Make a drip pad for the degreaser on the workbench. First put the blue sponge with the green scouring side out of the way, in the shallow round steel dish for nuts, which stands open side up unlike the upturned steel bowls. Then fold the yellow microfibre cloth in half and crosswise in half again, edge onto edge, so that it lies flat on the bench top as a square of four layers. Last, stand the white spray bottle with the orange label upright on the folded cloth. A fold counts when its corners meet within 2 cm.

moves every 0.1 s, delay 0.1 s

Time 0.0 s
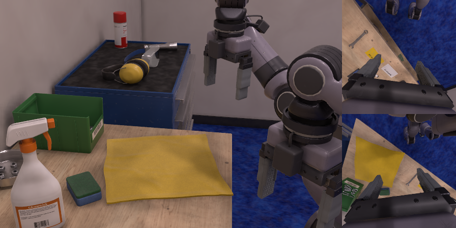C525 R530583462500600501560501420094e543558526 L544592368500600500560500420094e601560328

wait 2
R498500501499501500500
R495501502498504500500
R491502503497506500500
R488502504497508499500e500507504
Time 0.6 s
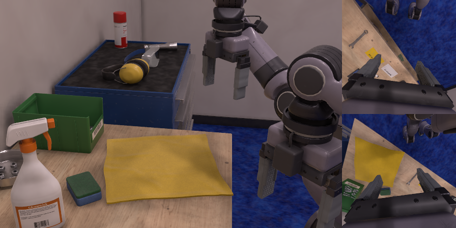C525 R528583462500600498556499417094e542560526 L544592368500600500560500420094e601560328

R485503505496510499500e500509505
R482505506495513499500e499512506
R479507507494515498500e497516506
R476510508494516497500e496519506
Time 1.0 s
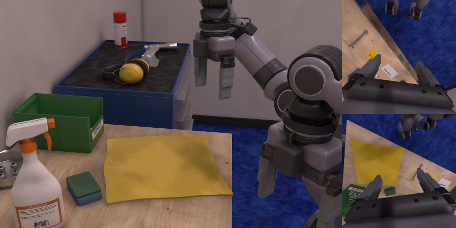C525 R520585465501600491540491409094e541566529 L544592368500600500560500420094e601560328

R473513509494517497500e495522506
R472516509495519497500e493522504
R470519508495520496500e492524503
R469522507496520495500
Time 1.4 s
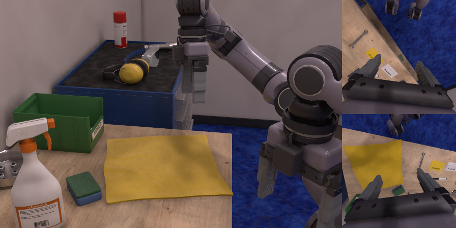C525 R508592468503598482514482403094e538575531 L544592368500600500560500420094e601560328

R469526506497520494500
R469530503498520493500e486526496
R469534500500519493500e483526493
R469536497502519493500e482526490
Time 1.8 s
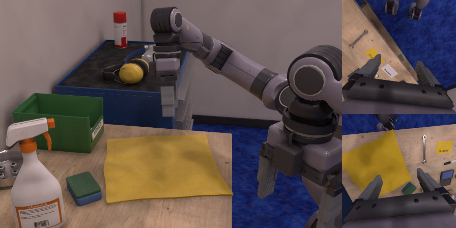C525 R495604470507597478483479404094e533587529 L544592368500600500560500420094e601560328

R471537494503518494500e481524487
R473539490505517494500e481522484 Le500500500
R474539487507516495500e479517482
R474537484510516497500e477515477
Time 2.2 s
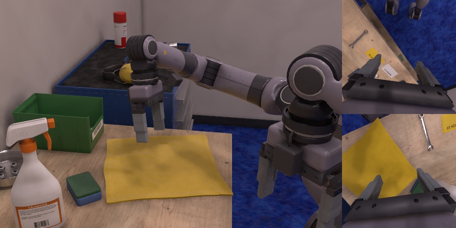C525 R484620466510598482458488410094e524596523 L544592368500600500560500420094e601560328

R476537483511514498500e479513476
R478532484512513500500e480508475
R479528484514512502500e481504474
R479524484515511505500e482498474
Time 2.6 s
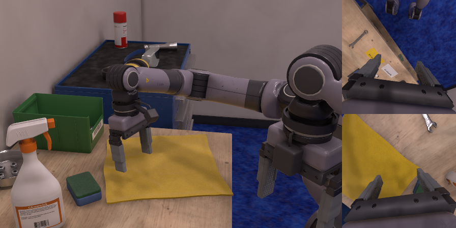C525 R474634459509600498441503419094e516600511 L544592368500600500560500420094e601560328

R479519486515510507500e483496473
R479514488515509509500e484494472
R479509490515508510500e486492473
R478503492515507512500e489490476
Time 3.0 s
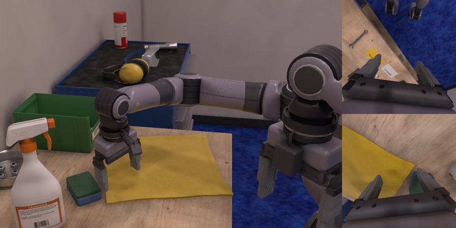C525 R465640454498598519430513430094e509597500 L544592368500600500560500420094e601560328

R478499494514507513500e490489477
R479495495513507514500e492488478 Le500501500
R480491497512506514500e494487480
R481488498511505513500e496487483
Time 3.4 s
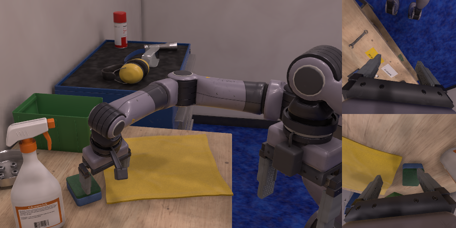C525 R456638452482590539421511440094e505592490 L544592368500600500560500420094e600560328

R483487499509504513500e497487486
R485487499508503512500e498489488
R487488500507503510500e498491488
R489489500505502508500e499494492
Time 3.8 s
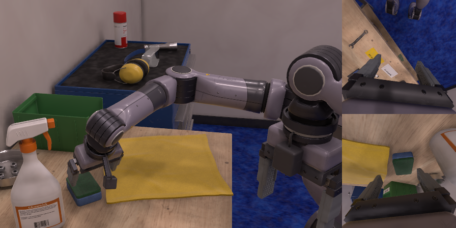C525 R449633451470581551417504445094e504587484 L544592368500600500560500420094e600560328

R492491500504501506500e500494495
R495494501503501504500
hold
R500499500500500501500
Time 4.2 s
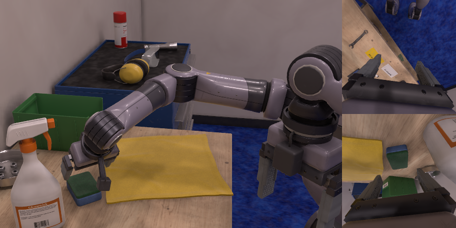C525 R447630451466577555416501446094e504586482 L544592368500600500560500420094e600560328

R500500500
hold
hold
R499510501500501500495
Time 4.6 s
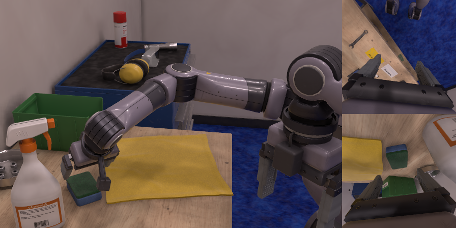C525 R447630451465577554416500446094e504586483 L544592368500600500560500420094e600560328

R498520502500502500490
R497526504
R497526504500501500500
R498523504500501500500
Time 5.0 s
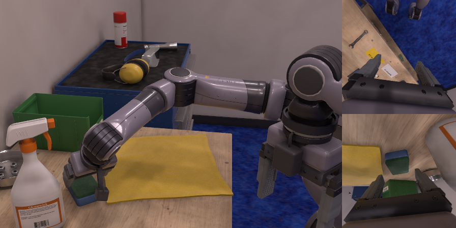C525 R446641453467577555414500448084e504590482 L544592368500600500560500420094e600560328

R498519502
R498518502
R498517502
R499511502
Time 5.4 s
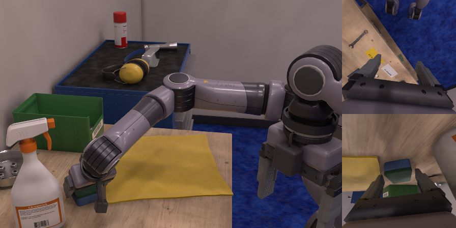C525 R445647454467577555414500448084e504593482 L544592368500600500560500420094e600560328

hold
hold
R500500500500500500462
hold
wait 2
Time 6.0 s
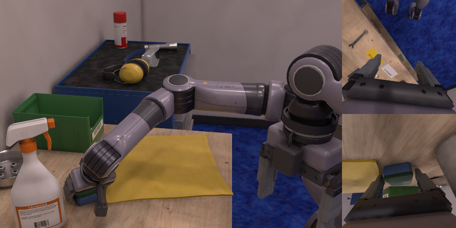C525 R445648454467577555414500448084e504593482 L544592368500600500560500420094e600560328

hold
hold
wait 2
R500499500
R500491500
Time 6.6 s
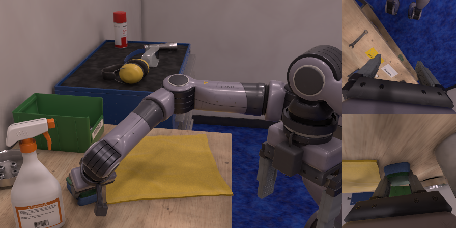C525 R445648454467576555414500448047e504593482 L544592368500600500560500420094e600560328

R500482500
R500476500
R500477500
R500486500
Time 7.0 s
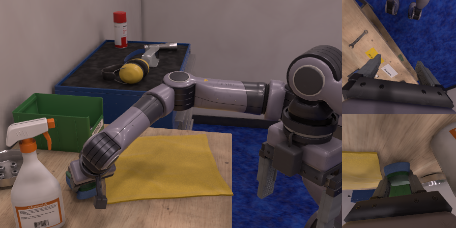C525 R445641454467577555414500448047e504590483 L544592368500600500560500420094e600560328

hold
hold
hold
R488496505498495501500
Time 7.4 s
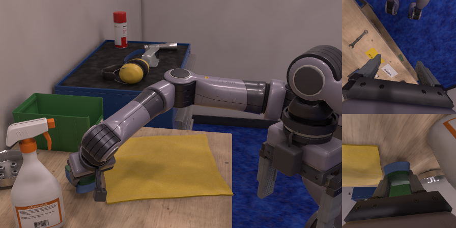C525 R444638454466577555415500448047e504589483 L544592368500600500560500420094e600560328

R476493511496488502500
R464490518494482503500
R458489520493477504500
R454488520492474505500
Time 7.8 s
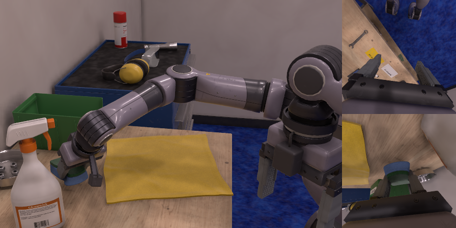C525 R429634461450579536433491427047e506589492 L544592368500600500560500420094e600560328

R454488519492473506500
R453489520498476507500
R452490521506480508500
R451493520511480510500
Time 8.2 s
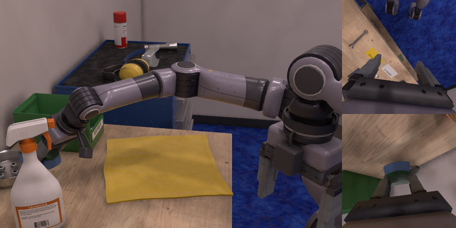C525 R409630470435574518461488409047e508589496 L544592368500600500560500420094e601560328

R452497518513479511500
R459504514512480510500
R468510510510484509500
R481517505506491506500
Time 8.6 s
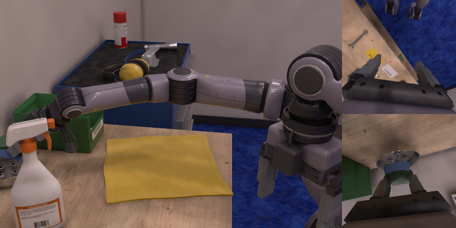C525 R394631475423563511485498401047e505593490 L544592368500600500560500420094e600560328

R492523502
R498526500
R499524500500500500525
R500515499
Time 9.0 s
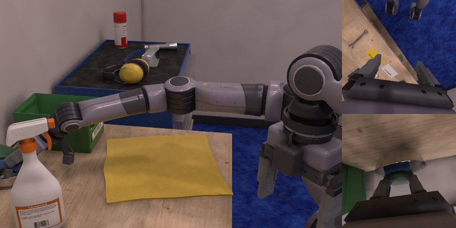C525 R392641475422561510488500401047e505598487 L544592368500600500560500420094e600560328

hold
hold
hold
hold
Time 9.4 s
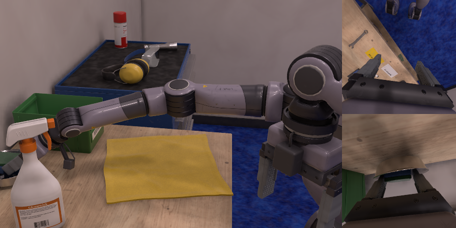C525 R392643475422562510488500401072e505598487 L544592368500600500560500420094e600560328

R500500500
hold
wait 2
R504490499 L502507511503496501493e504496498
R508480499500500500503 L504515523507492503481e506498495
